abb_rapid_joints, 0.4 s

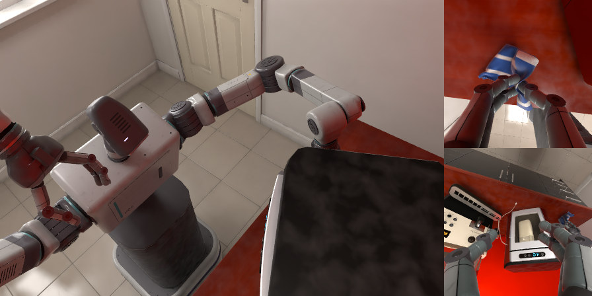R joints 167 45 -63 108 135 -115 -24, 339 -160 1362, 47 17 -87, -34 94 0, 69, tips 0 -44 146, 12 43 146, -12 43 147. L joints 131 66 -92 93 -88 104 -62, 594 376 1028, 16 8 -98, 4 -100 -7, 0, tips 0 8 146, 12 -5 147, -12 -5 147. Torso joints 127. Camera 763 -191 1868, -46 42 -78, 75 65 -9
T_ROB_R: MoveAbsJ [166.7,45.4,-62.8,107.6,135.0,-115.3,-24.2], vmax, fine, tool0;
T_ROB_R: g_MoveTo 69.2;
T_ROB_R: Set_thumb [0.0,-43.7,145.6];
T_ROB_R: Set_index [11.5,42.7,146.3];
T_ROB_R: Set_middle [-11.5,42.6,146.6];
T_ROB_L: MoveAbsJ [130.8,65.8,-91.5,92.6,-87.5,103.7,-62.0], vmax, fine, tool0;
T_ROB_L: g_MoveTo 0.0;
T_ROB_L: Set_thumb [0.0,8.1,145.6];
T_ROB_L: Set_index [11.5,-4.8,146.6];
T_ROB_L: Set_middle [-11.5,-5.2,146.6];
Set_torso [127.3];

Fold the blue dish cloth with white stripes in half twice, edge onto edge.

T_ROB_R: g_MoveTo 69.5;
T_ROB_R: Set_thumb [0.0,-43.9,145.6];
T_ROB_R: Set_index [11.5,42.6,146.3];
T_ROB_R: Set_middle [-11.5,42.9,146.6];
T_ROB_L: MoveAbsJ [131.6,65.9,-91.0,91.3,-87.5,104.9,-61.0], vmax, fine, tool0;
T_ROB_L: Set_thumb [0.0,-17.9,130.4];
T_ROB_L: Set_index [11.5,14.8,136.5];
T_ROB_L: Set_middle [-11.5,14.7,136.1];
